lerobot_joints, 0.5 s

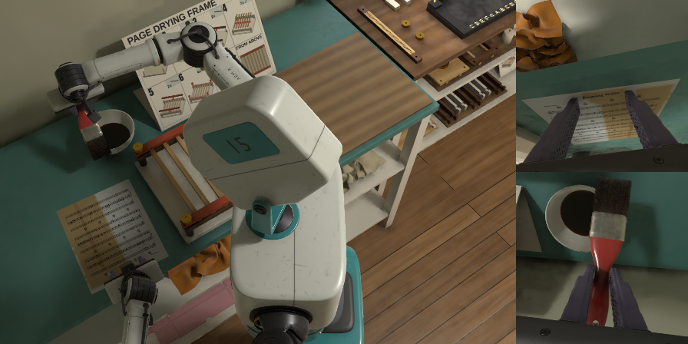R joints 107 50 -105 79 -107 89 -94, 592 -449 205, 25 -40 -88, 85 52 0, 23. L joints 70 26 -97 110 42 -47 -140, 443 -75 18, 35 -55 -76, 85 53 0, 66. Torso joints 343. Base. Camera 59 545 1438, 4 -55 -84, -100 -4 -2
{"right_j1.pos": 107.4, "right_j2.pos": 50.4, "right_j3.pos": -104.9, "right_j4.pos": 79.1, "right_j5.pos": -106.7, "right_j6.pos": 88.7, "right_j7.pos": -94.0, "right_grip.pos": 18, "left_j1.pos": 69.7, "left_j2.pos": 26.4, "left_j3.pos": -97.1, "left_j4.pos": 110.0, "left_j5.pos": 42.2, "left_j6.pos": -47.5, "left_j7.pos": -140.1, "left_grip.pos": 51, "t1.pos": 343.2, "forward.pos": 0.0, "left.pos": 0.0, "turn_left.pos": 0.0}

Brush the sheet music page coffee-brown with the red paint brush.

{"right_j1.pos": 105.2, "right_j2.pos": 44.7, "right_j3.pos": -103.5, "right_j4.pos": 91.7, "right_j5.pos": -103.5, "right_j6.pos": 93.2, "right_j7.pos": -76.2, "right_grip.pos": 8, "left_j1.pos": 69.6, "left_j2.pos": 26.1, "left_j3.pos": -97.3, "left_j4.pos": 109.6, "left_j5.pos": 42.4, "left_j6.pos": -47.7, "left_j7.pos": -140.1, "left_grip.pos": 51, "t1.pos": 342.4, "forward.pos": 0.0, "left.pos": 0.0, "turn_left.pos": 0.0}
